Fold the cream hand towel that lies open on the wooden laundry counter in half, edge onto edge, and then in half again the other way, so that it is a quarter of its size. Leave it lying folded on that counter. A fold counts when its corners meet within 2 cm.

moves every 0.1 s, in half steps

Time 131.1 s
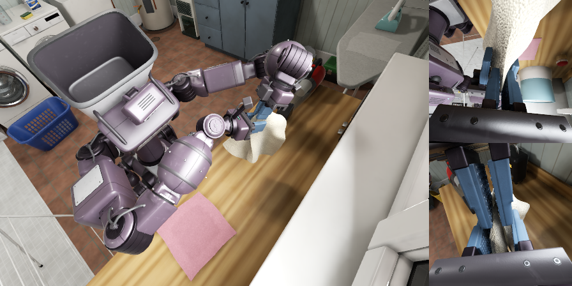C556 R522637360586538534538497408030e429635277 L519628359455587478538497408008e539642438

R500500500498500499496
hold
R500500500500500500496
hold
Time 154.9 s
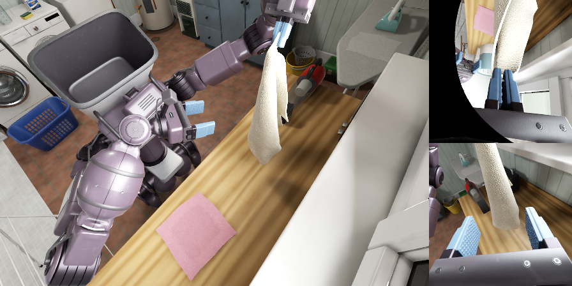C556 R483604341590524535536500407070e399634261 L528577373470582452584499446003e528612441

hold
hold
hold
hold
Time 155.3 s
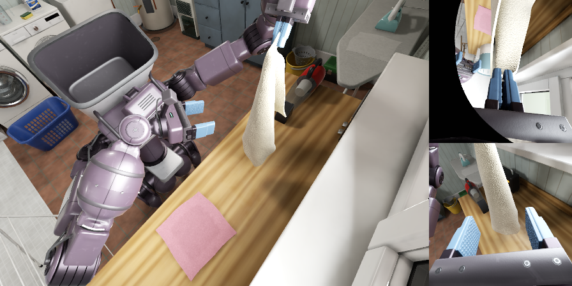C556 R483604341590524535536500407070e399634261 L528577373470582452584499446003e528612441

hold
hold
hold
hold
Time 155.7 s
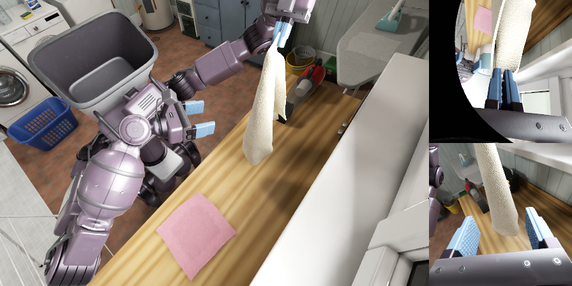C556 R483604341590524535536500407070e399634261 L528577373470582452584499446003e528612441

hold
hold
hold
hold
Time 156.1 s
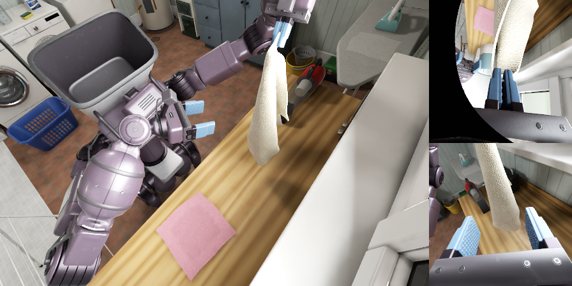C556 R483604341590524535536500407070e399634261 L528577373470582452584499446003e528612441

hold
hold
hold
hold
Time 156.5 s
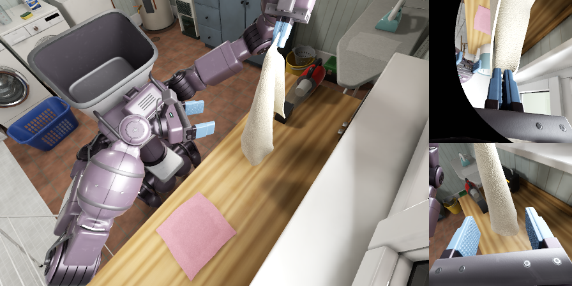C556 R483604341590524535536500407070e399634261 L528577373470582452584499446003e528612441

hold
hold
hold
hold
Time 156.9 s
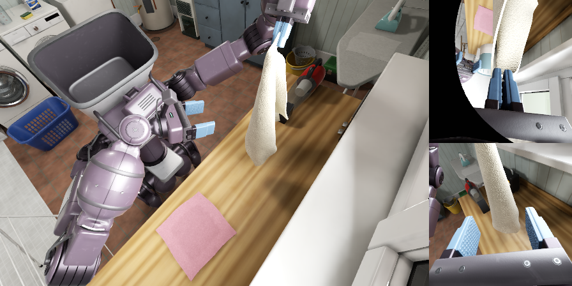C556 R483604341590524535536500407070e399634261 L528577373470582452584499446003e528612441

hold
hold
hold
hold
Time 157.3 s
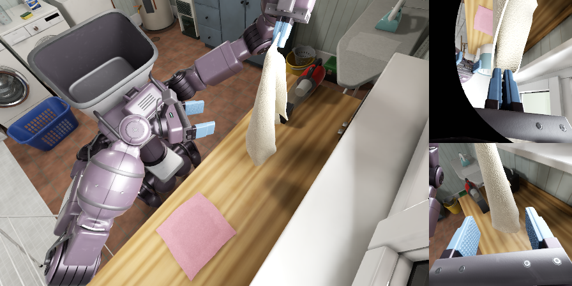C556 R483604341590524535536500407070e399634261 L528577373470582452584499446003e528612441

hold
hold
hold
hold
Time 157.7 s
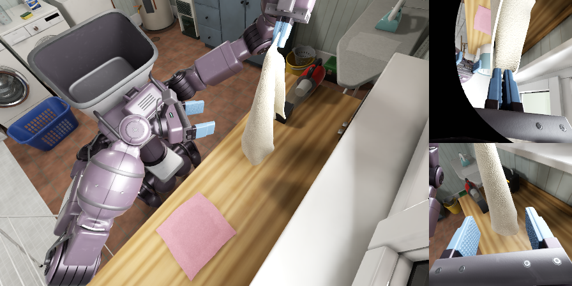C556 R483604341590524535536500407070e399634261 L528577373470582452584499446003e528612441

hold
hold
hold
hold
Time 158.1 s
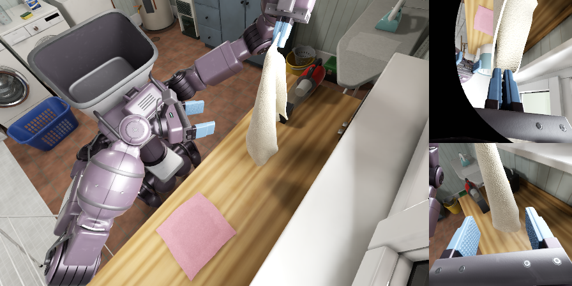C556 R483604341590524535536500407070e399634261 L528577373470582452584499446003e528612441

hold
hold
hold
hold
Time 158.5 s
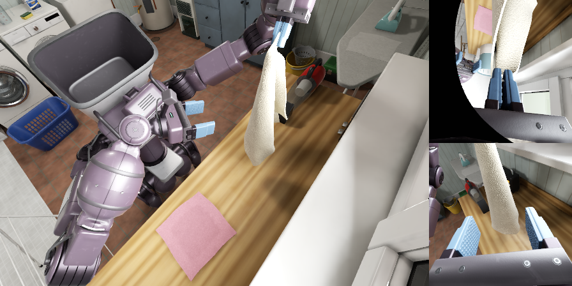C556 R483604341590524535536500407070e399634261 L528577373470582452584499446003e528612441

hold
hold
hold
hold
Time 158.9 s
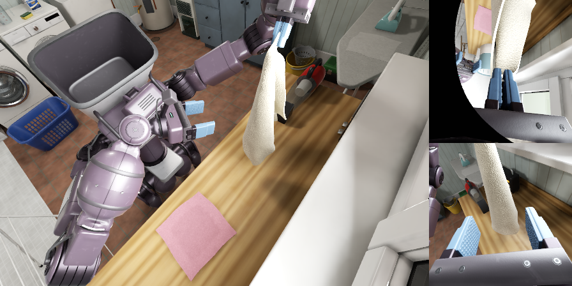C556 R483604341590524535536500407070e399634261 L528577373470582452584499446003e528612441

hold
hold
hold
hold
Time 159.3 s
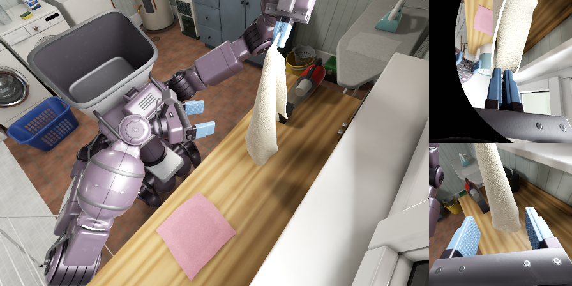C556 R483604341590524535536500407070e399634261 L528577373470582452584499446003e528612441

hold
hold
hold
hold
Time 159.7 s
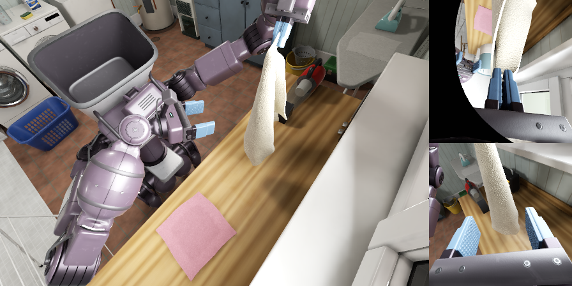C556 R483604341590524535536500407070e399634261 L528577373470582452584499446003e528612441

hold
hold
hold
hold
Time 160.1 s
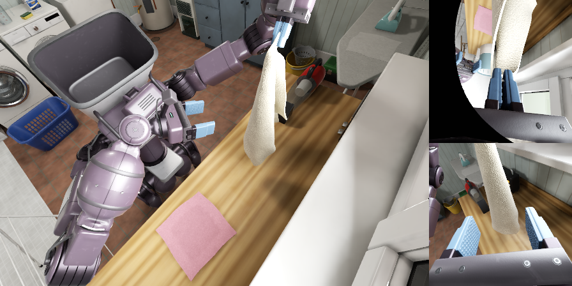C556 R483604341590524535536500407070e399634261 L528577373470582452584499446003e528612441

hold
hold
hold
hold
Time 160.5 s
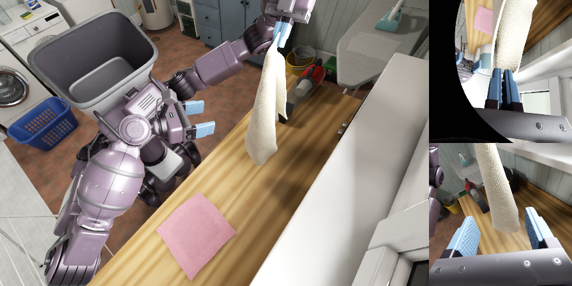C556 R483604341590524535536500407070e399634261 L528577373470582452584499446003e528612441

hold
hold
hold
hold
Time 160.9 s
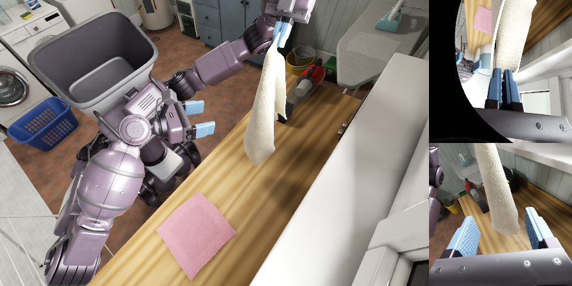C556 R483604341590524535536500407070e399634261 L528577373470582452584499446003e528612441

hold
hold
hold
hold
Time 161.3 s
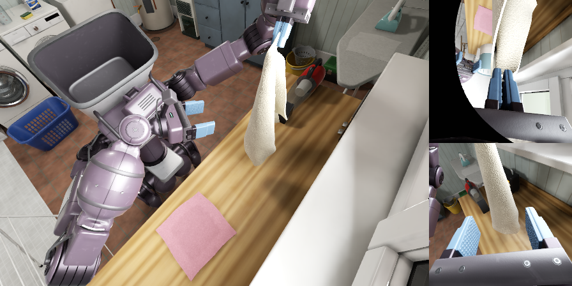C556 R483604341590524535536500407070e399634261 L528577373470582452584499446003e528612441

hold
hold
hold
hold
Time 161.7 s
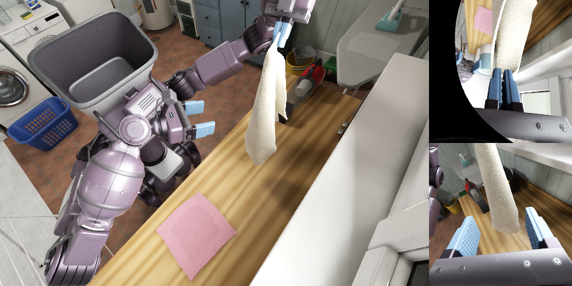C556 R483604341590524535536500407070e399634261 L528577373470582452584499446003e528612441

hold
hold
hold
hold
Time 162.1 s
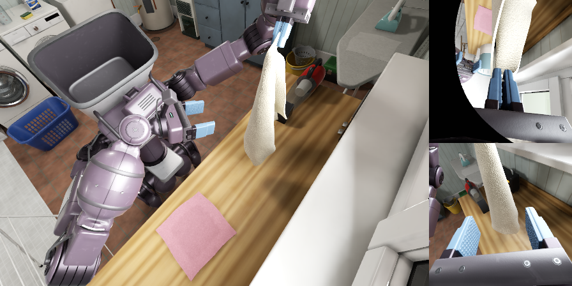C556 R483604341590524535536500407070e399634261 L528577373470582452584499446003e528612441

hold
hold
hold
hold
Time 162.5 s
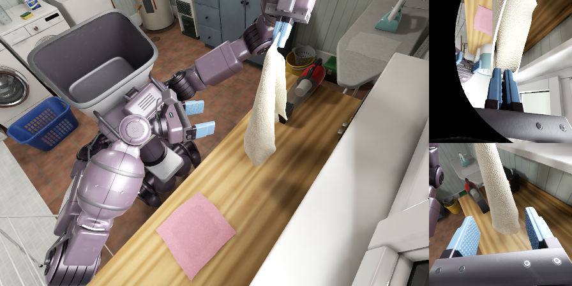C556 R483604341590524535536500407070e399634261 L528577373470582452584499446003e528612441

hold
hold
hold
hold
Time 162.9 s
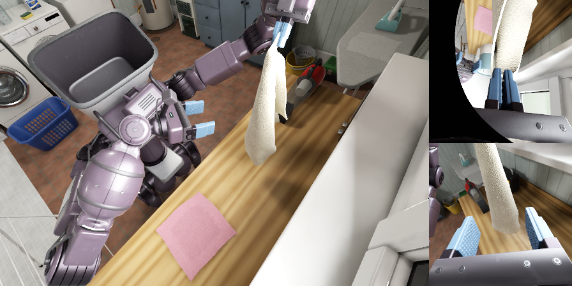C556 R483604341590524535536500407070e399634261 L528577373470582452584499446003e528612441

hold
hold
hold
hold
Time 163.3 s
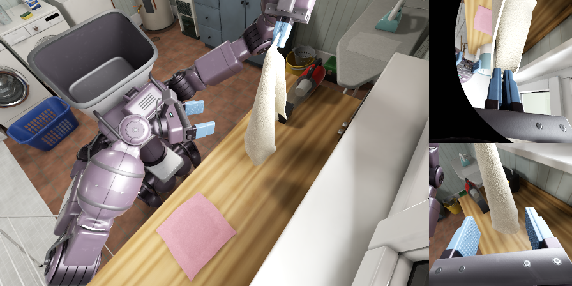C556 R483604341590524535536500407070e399634261 L528577373470582452584499446003e528612441

hold
hold
hold
R503502502505502504500 L500500503497506498500
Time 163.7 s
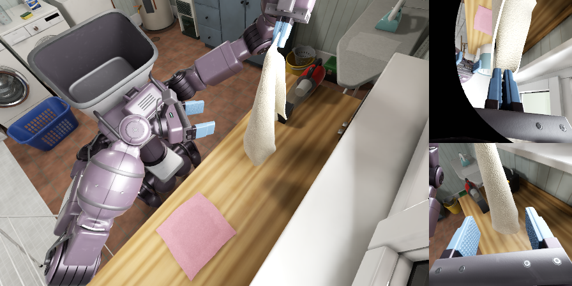C556 R483604341590524535536500407070e399634261 L528577373470582452584499446003e528612441

R505504504512504507500 L502500504495512493500
R506506505519508508500 L504500508493516489500e499498507
R509508505524510509497 L503500510491520485500e499494512
R509510507529510512500 L501500511490526484500e499496512
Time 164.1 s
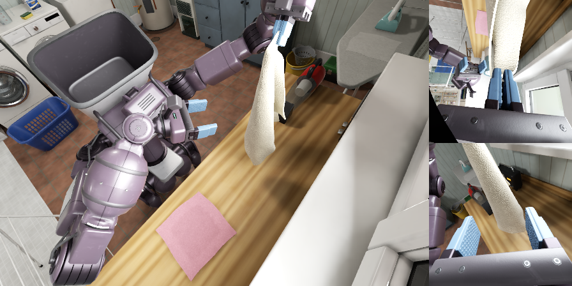C556 R484605342591525534531515406070e401634262 L528577374470582451577490437003e528612443

R511512509532512515500 L503500510489528481500e499502512
R512512507532512515500 L505502509489528481500e500502510
R511512509532512515500 L503500512489528481500e500502510
R508510509532512515500 L502498514489528481500e499500512
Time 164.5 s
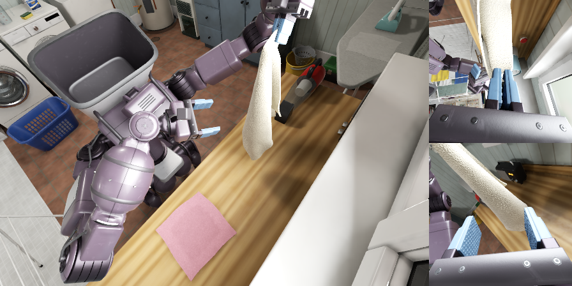C556 R487608344590527533520540411067e406636263 L529578377471582451560475424003e528613445

R511510509532512515497 L503500512488530480500e499502514
R512512507530514513500 L504502511488530480500e501504511
R511512509530514513500 L506502512489528481500e501504508
R509512507532512515500 L504500511489528481500e500504510
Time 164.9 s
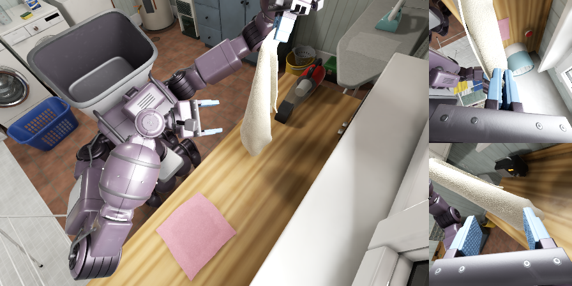C556 R489611346590530530504564423064e410637265 L530578380472582450534460415003e528613448

R509512507532512515500 L501500511489528481500e500502510
R511512509532512515500 L503500510489528481500e499502512
R510512510532512515497 L503500510489528481500
R511512509532512515500 L504502508489528479500
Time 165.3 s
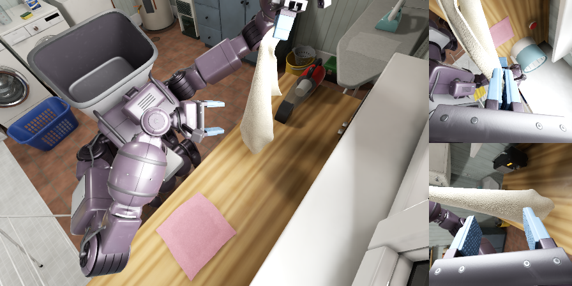C556 R492614348589534530489581442064e415639266 L531578382473582449509450414003e528614450

R511510509532512515500 L504502508489528479500
R511510509532512515500 L503502510490526480500
R511510509530514513500 L503500510490526480500e499504512
R509512507530514513500 L505502507489528479500
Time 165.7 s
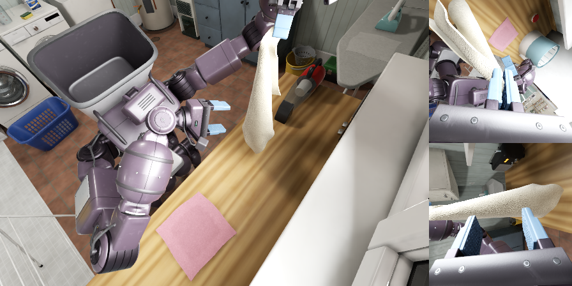C556 R494616350588536530477589461061e419642268 L531578383476582448486444418003e528615451

R510512510532512515497 L504502508489528479500
R511512509532512515500 L504502508490528480500
R511512509532512515500 L502500507490528480500
R508510509531512512500 L502500507490526480500
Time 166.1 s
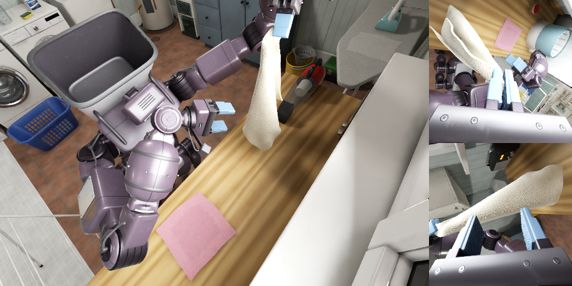C556 R496619352587539531462592489058e423645271 L532579385478582447458443430003e529616452

R508510509529512512500 L502502507489524481500
R508510506524510511500 L502502507492520484500
R508508503521508509497 L503500505494516488500
R505504504515506507497 L500500503495514491500
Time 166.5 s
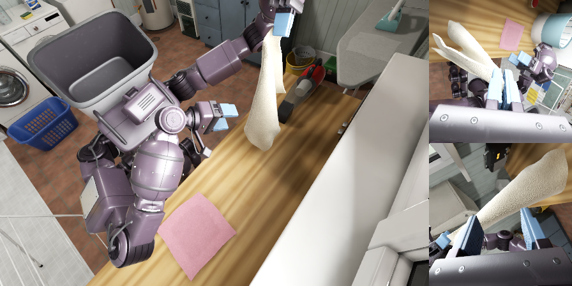C556 R498621353586540532455589509058e426648272 L533579386479581445442445440003e529617453

R502502504509502505497 L500500503497510495500
R500500503504500501497 L500500503498504496500
hold
R500500500 L500500500500500500500
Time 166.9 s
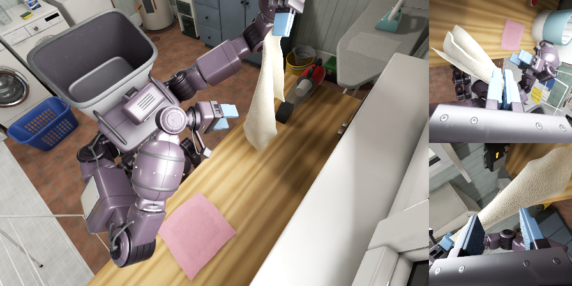C556 R498621354586540533454588512055e427649273 L533579387480581445439445443003e529618453

hold
L500500500
hold
hold
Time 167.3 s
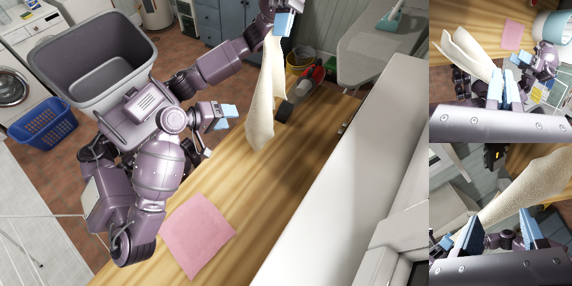C556 R498621354586540533454588512055e427649273 L533579387479581445439445443003e529618453

R500500500
hold
hold
hold
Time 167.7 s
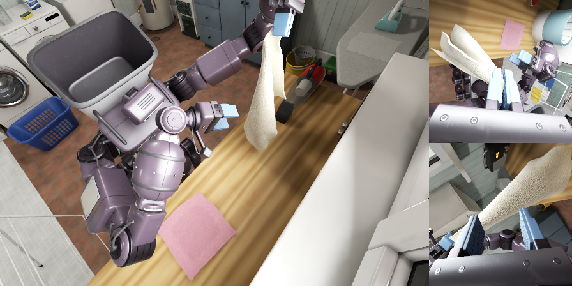C556 R498621354586540533454588511055e427649273 L533579387479581445439445443003e529618453

hold
Re483472492
Re466444486
Re458434485
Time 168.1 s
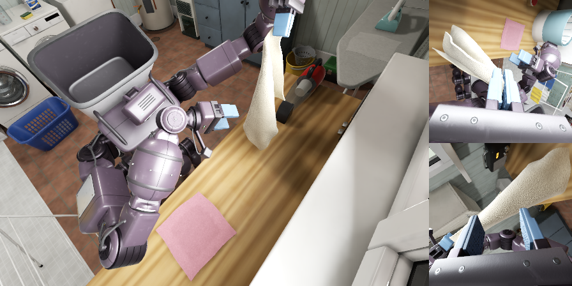C556 R498621354586540533454588511055e423643271 L533579387479581445439445443003e529618453

Re459436491 Le496496505
Re458434495
Re460436499
Re462442500
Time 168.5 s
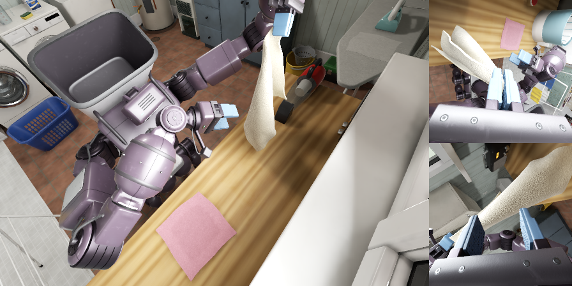C556 R498621354586540533454588511055e414629269 L533579387479581445439445443003e529618454

Re464440507
Re464440510
Re467444512
Re470450512
